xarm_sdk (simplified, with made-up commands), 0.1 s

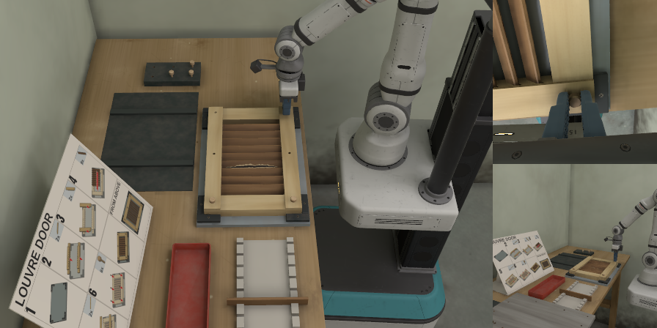R 324 -58 47, 0 0 -100, 5 -100 0, 13. Base. Camera 374 1135 1175, 3 -66 -75, -100 -5 0
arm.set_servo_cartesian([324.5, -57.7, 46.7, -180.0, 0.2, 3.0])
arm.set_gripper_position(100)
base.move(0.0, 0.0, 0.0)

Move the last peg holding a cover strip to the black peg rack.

arm.set_servo_cartesian([324.6, -57.7, 48.3, -179.9, 0.2, -3.6])
arm.set_gripper_position(2)
base.move(0.2, 0.0, 0.0)
